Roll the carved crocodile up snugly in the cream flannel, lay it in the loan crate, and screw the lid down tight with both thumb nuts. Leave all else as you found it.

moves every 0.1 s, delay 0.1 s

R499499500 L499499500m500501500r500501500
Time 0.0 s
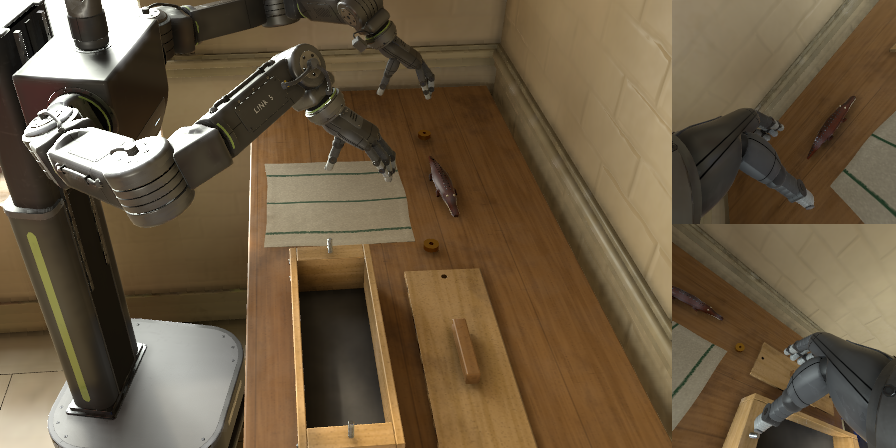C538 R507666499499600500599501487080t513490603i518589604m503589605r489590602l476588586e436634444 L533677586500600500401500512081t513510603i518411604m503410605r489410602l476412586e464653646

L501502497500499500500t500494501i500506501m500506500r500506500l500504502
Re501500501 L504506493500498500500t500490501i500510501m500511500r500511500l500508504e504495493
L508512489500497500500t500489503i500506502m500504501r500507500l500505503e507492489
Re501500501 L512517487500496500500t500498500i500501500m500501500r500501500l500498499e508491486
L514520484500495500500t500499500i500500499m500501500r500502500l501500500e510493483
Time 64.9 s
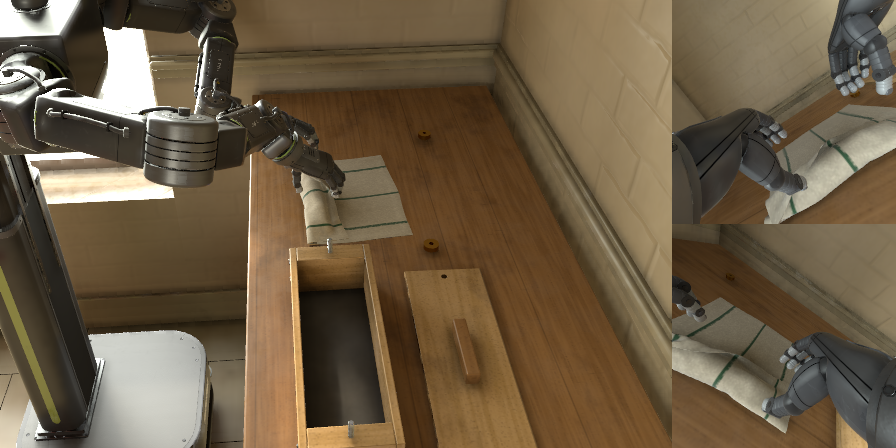C538 R487702536502598520599496512052t512507604i518571605m503571605r489572602l477574592e446630456 L479704567557581487418556489057t513495605i518426605m503426605r490425602l476424591e424663644

R493517520501500493500 L497504502501499489500e484524500
R494516519501500493500 L497504500501500490500e488519498
R495515518501500494500 L497504499502500491500e491516497
R496513516501500495500 L497504498501500493500e492514497
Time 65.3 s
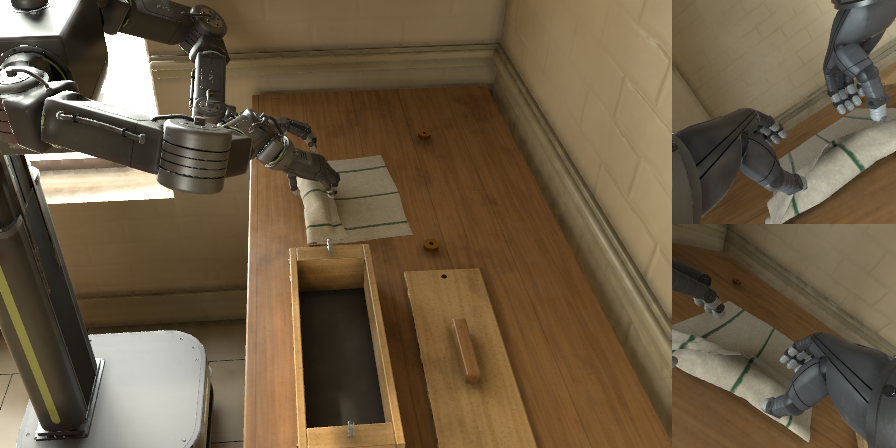C538 R486708542509597521599489512052t512507604i518571605m503571605r489572602l477574592e449636461 L478705568565575489424564490057t513495605i518426605m503426605r490425602l476424591e419670644

R498509511 L498503499501500495500e495510497
R499504506500500498500 L499501499e497506498
R499502501
R499500500
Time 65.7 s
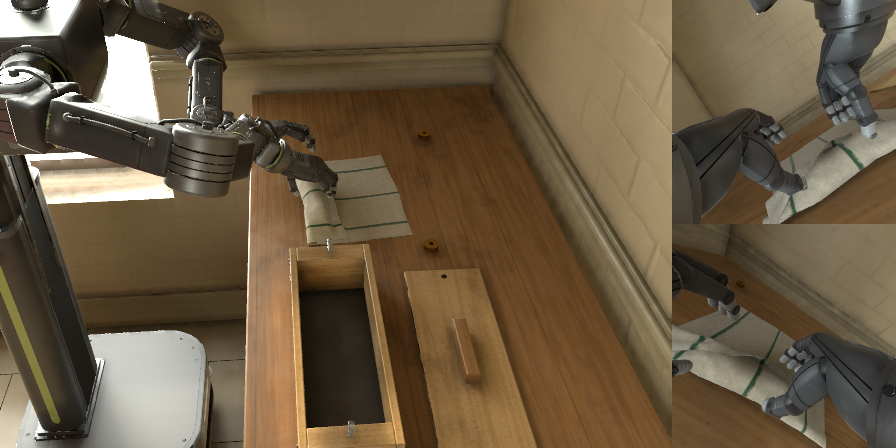C538 R486710545511597521598487512052t512507604i518571605m503571605r489572602l477574592e450639464 L479706567567573489426567490057t513495605i518426605m503426605r490425602l476424591e418673643

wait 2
R499503500
R499507499
R500511499e501504503
R500512498
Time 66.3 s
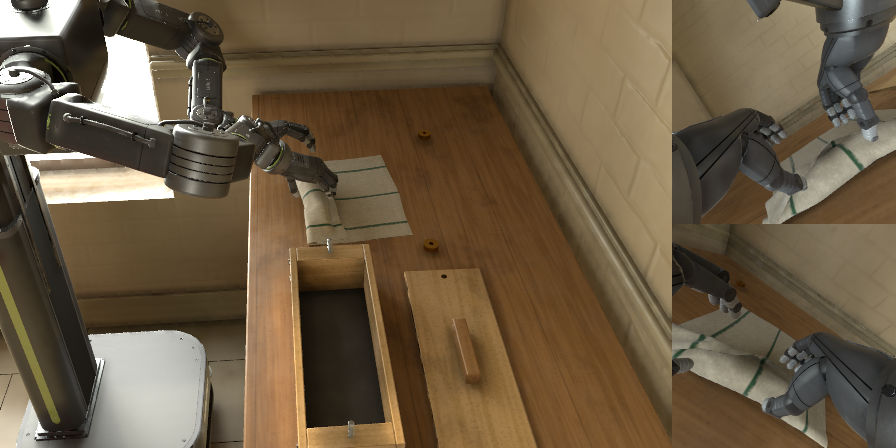C538 R486712544511597521598487512052t512507604i518571605m503571605r489572602l477574592e450640464 L479706567567573489426567490057t513495605i518426605m503426605r490425602l476424591e417673643

R500513498
R500513498
R500512498
R500510498
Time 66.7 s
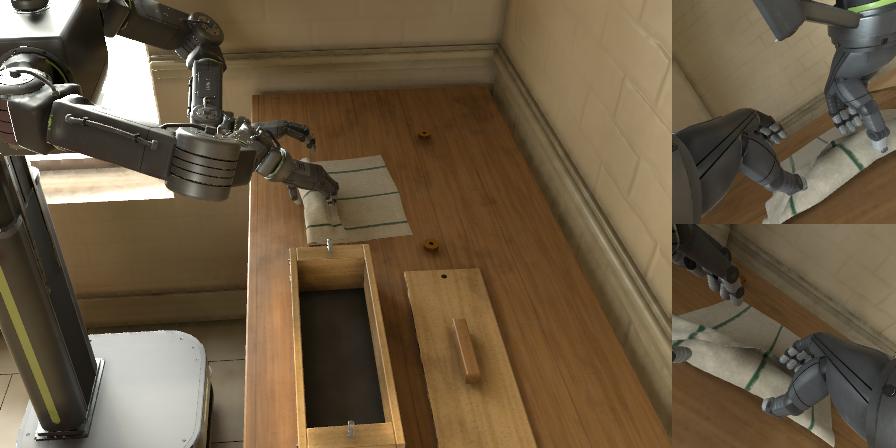C538 R486716544511597521598487512052t512507604i518571605m503571605r489572602l477574592e450642465 L479706567567573489426567490057t513495605i518426605m503426605r490425602l476424591e418673643

R500506499
hold
hold
R499500500
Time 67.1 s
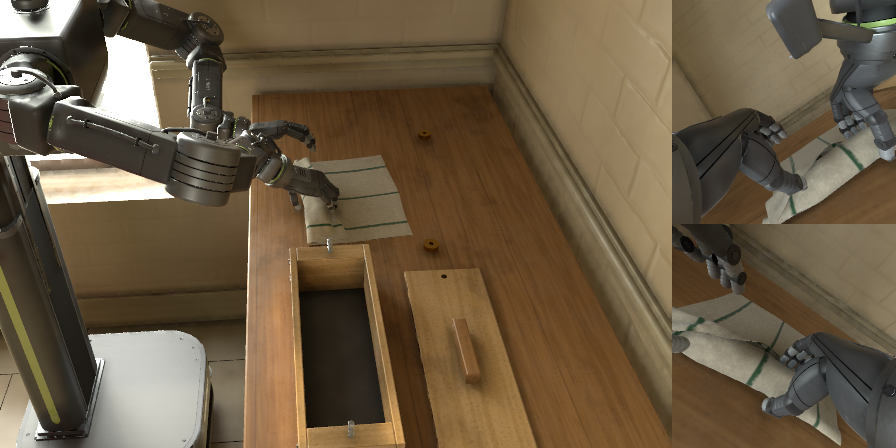C538 R487718544511597521598487512052t512507604i518571605m503571605r489572602l477574592e450643465 L479706567567573489426567490057t513495605i518426605m503426605r490425602l476424591e418673643

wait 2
Rt500505500i500495500m500495500r500495500l500494500
hold
Rt500505500m500495500r500495500l500495500
Rt500504500i500495500m500495500r500495500l500495500
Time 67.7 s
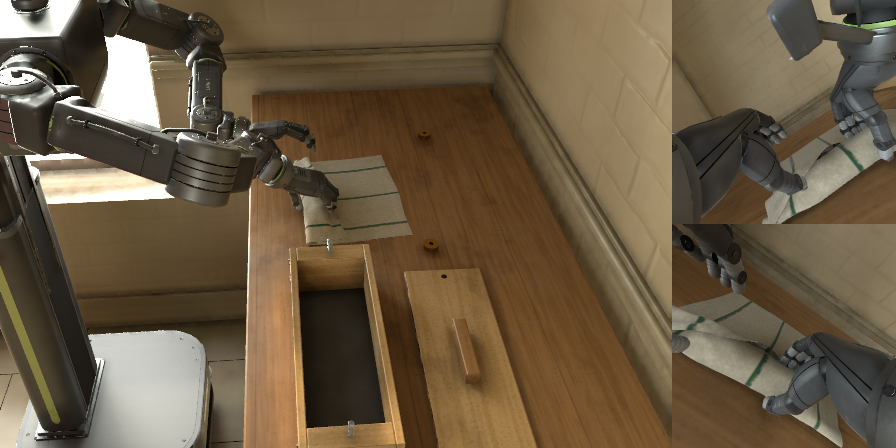C538 R487718544511597521598487512043t513511605i518568605m503567605r489567602l477568592e450644465 L479706567567573489426567490057t513495605i518426605m503426605r490425602l476424591e418673643

Rt500504500i500495500m500495500r500495500l500495500
Rt500504500i500495500m500495500r500494500l500495500
Ri500494500m500495500r500494500l500495500
Rt500505500m500495500r500494500l500495500
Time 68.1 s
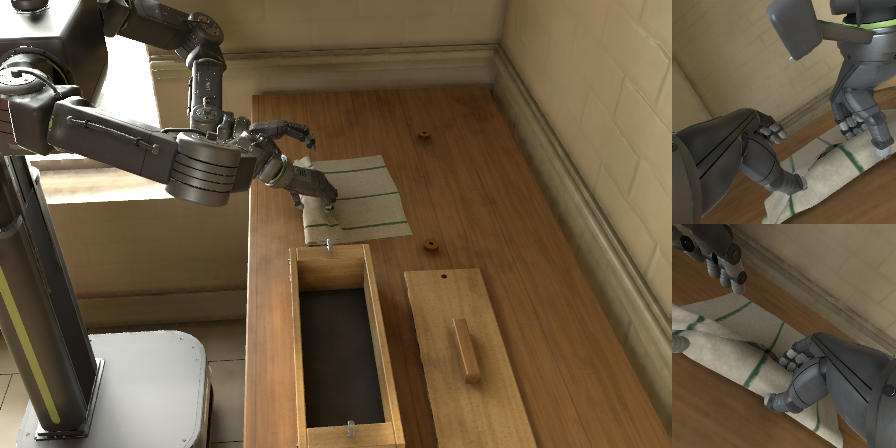C538 R487718544511597521598486512039t513512605i518565606m503564605r489561603l476562592e450643465 L479706567567573489426567490057t513495605i518426605m503426605r490425602l476424591e418673643

Rt500501500i500494500m500494500r500494500l500495500
Ri500493499m500494499r500493499l500495500
Ri500492499m500493499r501493499l501495500
Rt499502499i500492499m500494499r501493499l501495500
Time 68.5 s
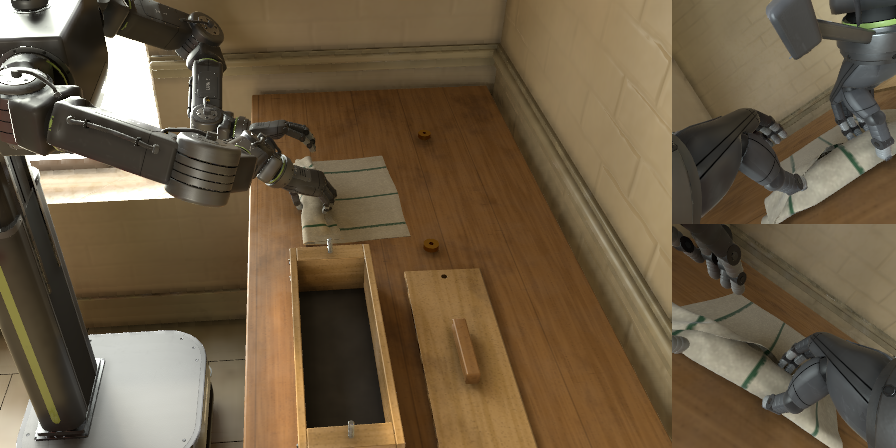C538 R487718544511597521598486512039t513509605i518561606m503560606r489557603l476556592e450643465 L479706567567573489426567490057t513495605i518426605m503426605r490425602l476424591e418673643

Rt499502500m500494500r500493499l500495500
Rt499502500i500494500m500494500l500495500
Ri500494500m500494500r500494500l500495500
Rt499502500i500493500m500493500r501494500l500495500
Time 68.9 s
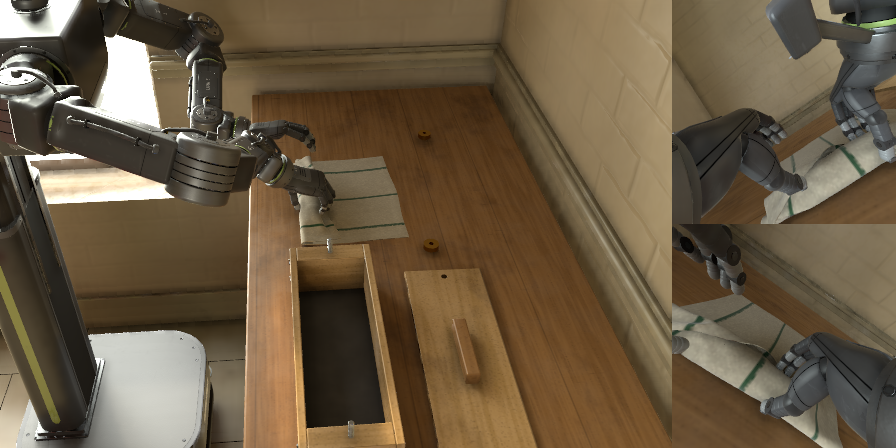C538 R487718544511597521598486512039t513504605i518557606m503556606r489552603l477550592e450643465 L479706567567573489426567490057t513495605i518426605m503426605r490425602l476424591e418673643

Ri500492499m501493499r501498499l500495500
Rt499502500i500497499m501492499l500495500
Ri500496499m500496499r500498499l500495500
Rt500511500i499493498m500496498r500499500l500501500
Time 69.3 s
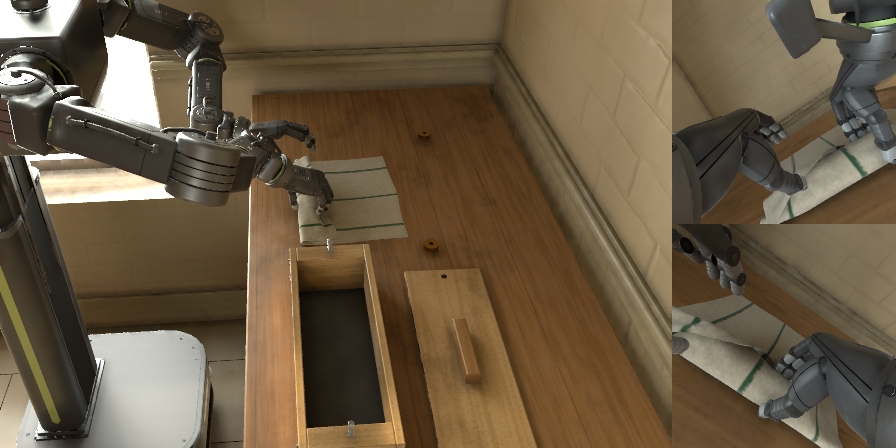C538 R487717544511597521598486512039t513501604i518553606m503551607r490549602l476543592e450643465 L478706567567573489426567490057t513495605i518426605m503426605r490425602l476424591e418673643

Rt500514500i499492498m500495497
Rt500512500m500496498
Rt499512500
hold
